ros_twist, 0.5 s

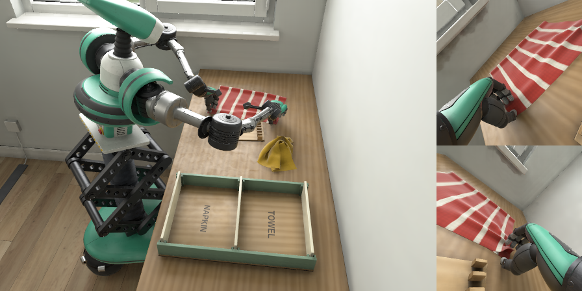R 595 -279 24, 24 17 -95, 77 56 30, 30, tips 15 24 124, 21 70 125, 4 69 125, -12 70 122, -28 72 110. L 427 -52 16, 7 3 -100, -88 -46 -7, 20, tips 15 -30 124, 21 -65 125, 4 -65 125, -13 -65 122, -28 -68 109. Base. Camera -324 -1186 975, 43 62 -66, 82 -57 0

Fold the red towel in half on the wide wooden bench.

right_twist: {linear: {x: 0.000, y: 0.000, z: 0.000}, angular: {x: 0.00, y: 0.00, z: 0.00}}
right_gripper: {position: 0.015}
right_thumb: {thumb_x: 0.003, thumb_y: 0.029, thumb_z: -0.007}
right_index: {index_x: 0.000, index_y: -0.014, index_z: -0.003}
right_middle: {middle_x: 0.000, middle_y: -0.009, middle_z: -0.002}
right_ring: {ring_x: 0.000, ring_y: -0.015, ring_z: 0.000}
right_little: {little_x: 0.000, little_y: -0.013, little_z: 0.000}
left_twist: {linear: {x: 0.005, y: 0.002, z: 0.000}, angular: {x: 0.00, y: 0.00, z: 0.00}}
left_gripper: {position: 0.000}
left_thumb: {thumb_x: 0.007, thumb_y: -0.062, thumb_z: -0.024}
left_index: {index_x: -0.002, index_y: 0.032, index_z: -0.010}
left_middle: {middle_x: 0.000, middle_y: 0.016, middle_z: -0.004}
left_ring: {ring_x: 0.000, ring_y: 0.014, ring_z: 0.000}
left_little: {little_x: 0.000, little_y: 0.015, little_z: 0.000}
cmd_vel: {linear: {x: 0.000, y: 0.000}, angular: {z: 0.000}}
